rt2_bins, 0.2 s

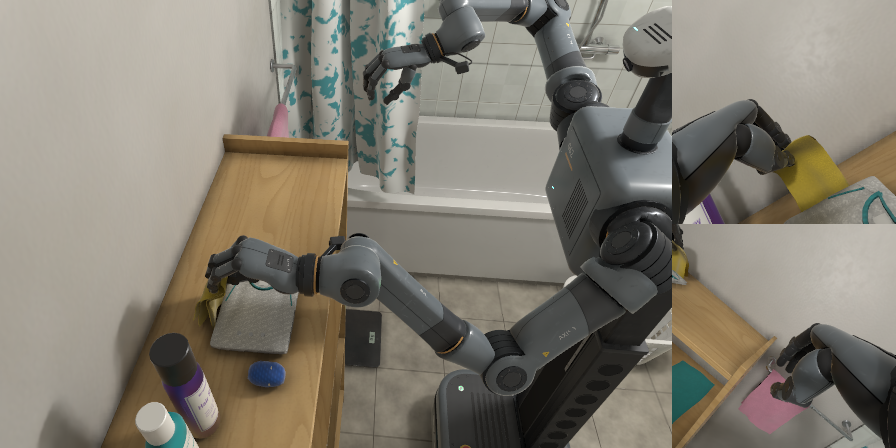R 532 -199 135, 41 8 -91, 89 16 42, 25, tips 17 26 124, 25 67 124, 6 68 124, -14 68 121. L 767 323 107, 79 1 -61, -61 -1 -79, 1, tips 16 -35 125, 24 -52 125, 6 -53 125, -13 -49 122. Camera 534 798 724, 7 -70 -71, -100 -10 0

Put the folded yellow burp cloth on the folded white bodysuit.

0 128 128 128 128 128 128 189 128 128 128 128 128 128 128 128 128 128 128 128 112 128 115 126 124 130 255 128 128 128 128 128 128 128 128 128 128 128 128
